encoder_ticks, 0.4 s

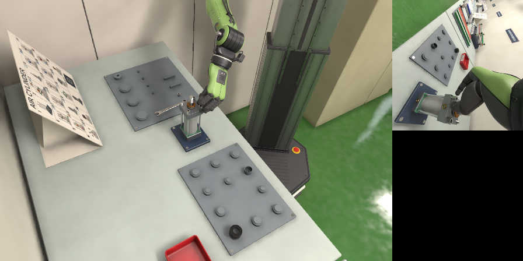R joints -23 35 117 -56 -6, 381 -372 159, 11 -57 -82, 95 30 -9, 9, tips 15 30 124, 15 64 125, 7 44 74, -10 40 66. Torso joints 945. Base. Camera 1085 -334 881, -64 -5 -77, -11 99 3
1786,2444,3382,1414,1983,9,15,30,124,15,64,125,7,44,74,-10,40,66,945,0,0,2048

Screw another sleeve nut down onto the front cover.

1771,2447,3380,1450,1923,3,16,36,124,16,60,124,7,44,74,-10,40,65,945,0,0,2048
